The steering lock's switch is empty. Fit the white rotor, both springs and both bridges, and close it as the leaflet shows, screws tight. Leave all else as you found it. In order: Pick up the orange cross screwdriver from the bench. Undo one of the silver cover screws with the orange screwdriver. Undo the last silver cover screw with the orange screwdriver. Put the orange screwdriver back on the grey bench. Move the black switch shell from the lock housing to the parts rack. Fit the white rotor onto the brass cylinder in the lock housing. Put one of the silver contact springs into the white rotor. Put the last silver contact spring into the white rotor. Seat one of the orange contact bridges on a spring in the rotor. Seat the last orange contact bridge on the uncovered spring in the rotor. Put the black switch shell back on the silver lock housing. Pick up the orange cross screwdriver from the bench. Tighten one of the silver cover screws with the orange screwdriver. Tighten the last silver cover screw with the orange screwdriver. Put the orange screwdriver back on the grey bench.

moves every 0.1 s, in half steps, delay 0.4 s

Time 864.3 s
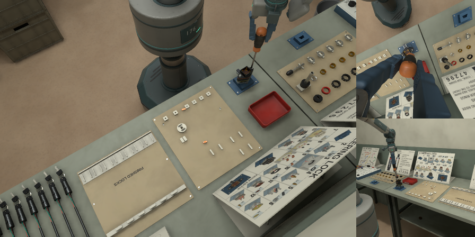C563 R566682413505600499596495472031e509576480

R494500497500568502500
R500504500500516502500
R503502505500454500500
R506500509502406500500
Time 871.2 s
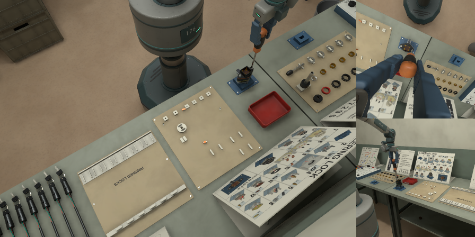C563 R565682416503600503572496569031e509576480

R486504499502378502500
R489504496502378502500
R489504494502378502500
R491504492502380502500
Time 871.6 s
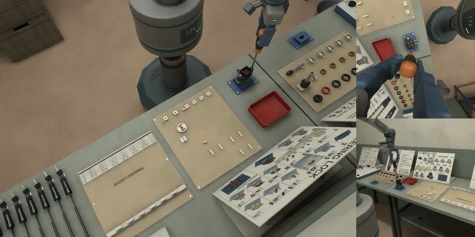C563 R563682416500600504491496600031e509576480

R493504493502380502500
R498504491499378504500
R499504494500386502500
R499504496500428502500
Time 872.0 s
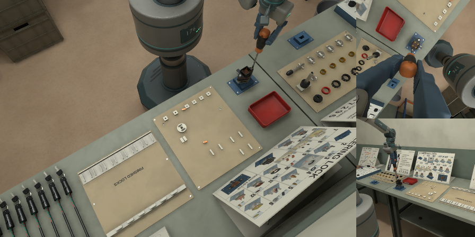C563 R561682415497600502417496555031e509576480

R496504499500472502500
hold
hold
R499494504
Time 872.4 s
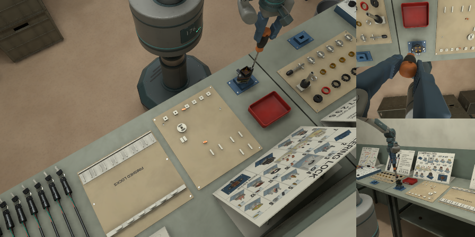C563 R561682413497600499404497472031e509576480

R501484504500506502500
R500480508500544502500
R498486512498586500500
R497494514498606500500
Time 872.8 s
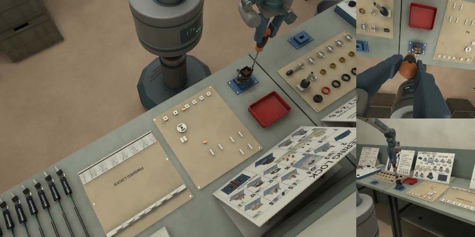C563 R561682413497600499408497461031e509576480

R499496516500610500500
R501496516500610500500
R503496515498610500500
R505496515498608498500
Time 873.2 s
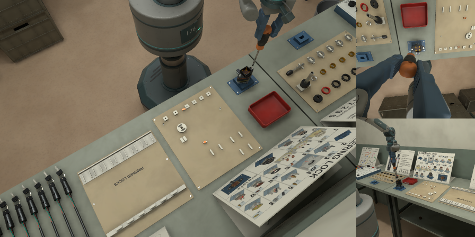C563 R561679414495600499400495493031e509576481

R506496513500608498500
R506496509500610500500
R509498508500610500500
R509498508498610500500
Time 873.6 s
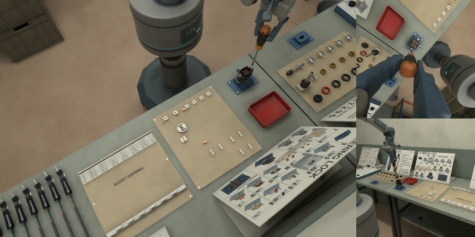C563 R561679417496600503427495569031e509575481

R507496505498610498500
R506496503498610498500
R506498499498610500500
R505498497498608500500
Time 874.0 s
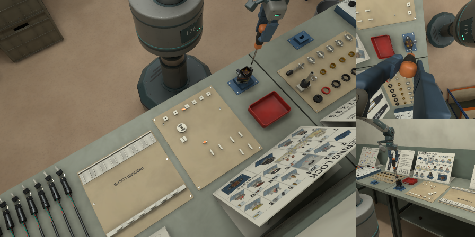C563 R563679419499600505501495600031e508575482

R505496497498608500500
R500496498498610498500
R499496496498610498500
R497496495498610500500
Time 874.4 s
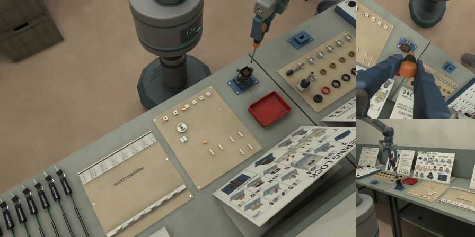C563 R565679419503600503574495567031e508575483

R494496497498610500500
R492496498498610500500
R490496498498608500500
R488496498498608500500
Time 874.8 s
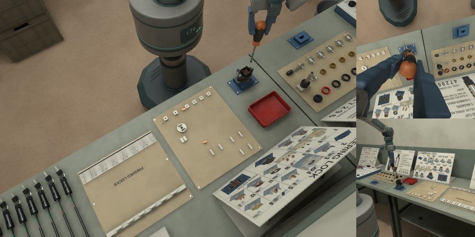C563 R565678418505600500599495491031e507574484

R487498502500610500500
R487498504500610500500
R487496506498610500500
R486496508498610500500
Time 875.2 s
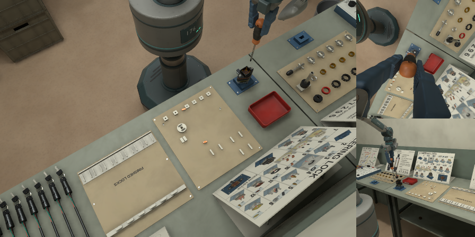C563 R564678417503600497561495421031e506574485

R488496510498602500500
R493498507500564502500
hold
R498498502500504500500
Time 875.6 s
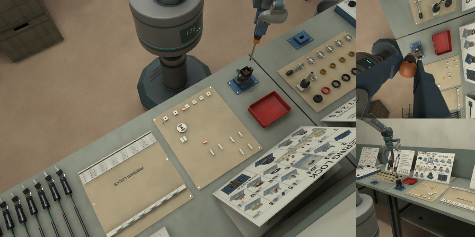C563 R562678417500600496483496401031e506574485

R498496502
hold
hold
hold
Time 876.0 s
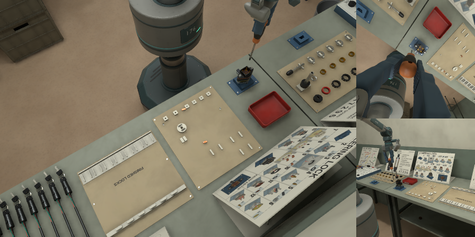C563 R560678418497600496439495421031e506574486

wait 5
R502500490
R506502479
R507504473
R505504474500500498500
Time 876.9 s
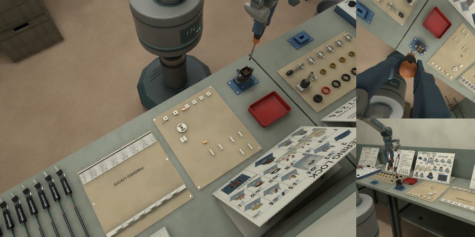C563 R560678418497600496439495421031e506573486

R503504484
R501506494
hold
hold
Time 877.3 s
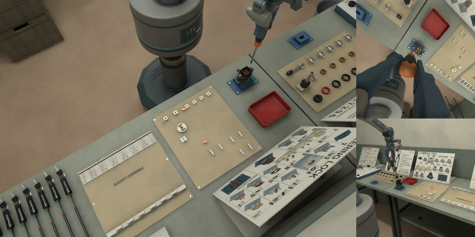C563 R561679414497600496439495421031e508575483

hold
R498500502
R500504502
R500508502
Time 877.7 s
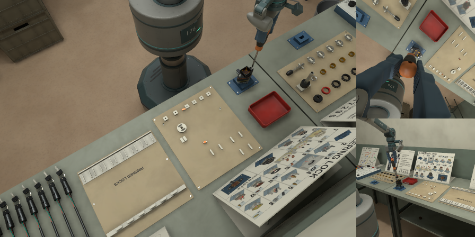C563 R562681411498600496439496421031e509576480

R499508504
R500498502
R498496502
R500496502
hold
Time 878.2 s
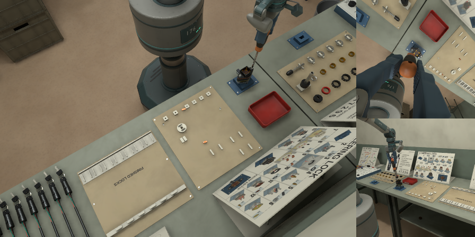C563 R562682411498600496439496421031e509576480

hold
hold
hold
R497500504
R500502502500492500500
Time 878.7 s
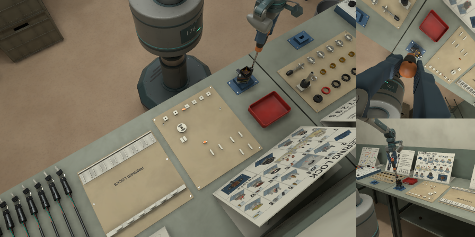C563 R562682411498600496439496421031e509576480

R504500501500454500500
R508500500502412500500
R510500500502392500500
R510500502502390500500
R509500506502390500500
R509498508502390498500
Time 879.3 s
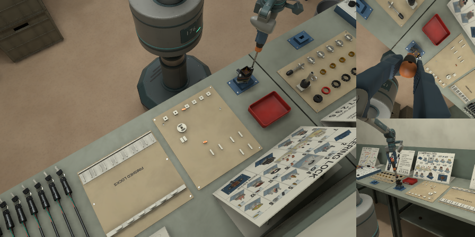C563 R563682411498600496459495409031e510576480

R506498509502388498500
R506498511502388500500
R504498513502390500500
R502498513502390500500
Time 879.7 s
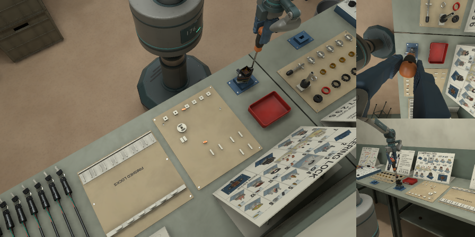C563 R565682411502600496539495408031e510576480

R500498512502388500500
R497498514502388500500
R495498513502390502500
R491498513502390502500
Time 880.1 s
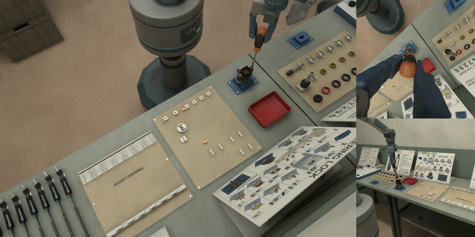C563 R566682413505600499594495467031e509576480

R490498510502388500500
R488498508502388500500
R489498506502390502500
R489498504502390502500
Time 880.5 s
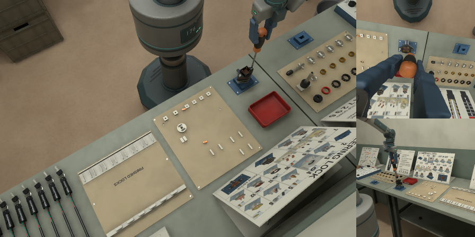C563 R566682416504600502588495548031e509576480

R487498502502388502500
R488498500500388502500
R488498498500390502500
R491498496500390502500
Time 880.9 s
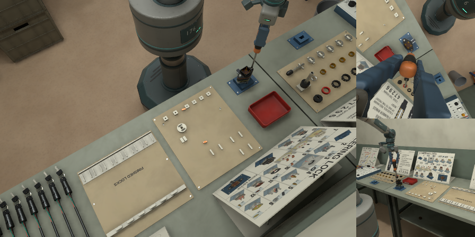C563 R564682417502600504523495597031e509576480

R491498494502388502500
R493498493500396500500
R495498495500436500500
R498498500500476500500
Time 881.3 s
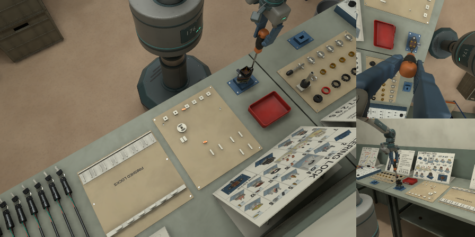C563 R562682416498600504443496582031e509576480

hold
hold
R499494504
R499488504500508500500
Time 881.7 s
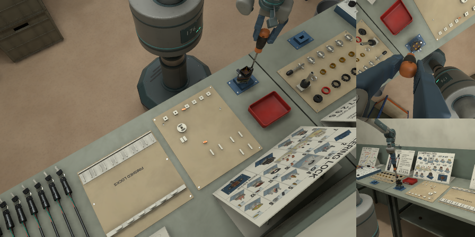C563 R561682415496600502407496535031e509576480

R501488506500546500500
R502494511498588500500
R506498509498606500500
R508498510500608498500
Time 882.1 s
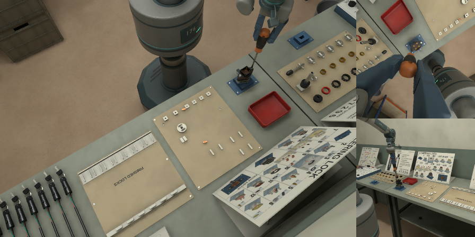C563 R561682415496600502407495535031e509576480

R509498508500610498500
R507496503500610500500
R510496502500610500500
R510498500498608500500
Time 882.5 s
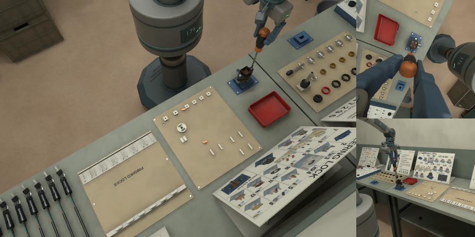C563 R562681416497600504446495584031e509576480

R509498498498608500500
R509496498498610498500
R507496495498610498500
R503496493498610500500
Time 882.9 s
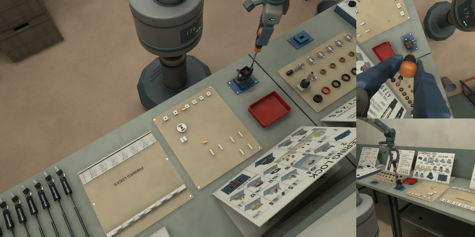C563 R564681417501600505525495597031e509576480

R502498490498610500500
R502498490498610500500
R500498492498610500500
R497496493498610500500
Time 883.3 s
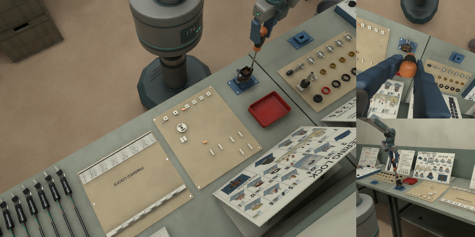C563 R566681416504600503588495547031e509576480

R493496493498608500500
R491496492498608500500
R491498494498610500500
R491498496498610500500
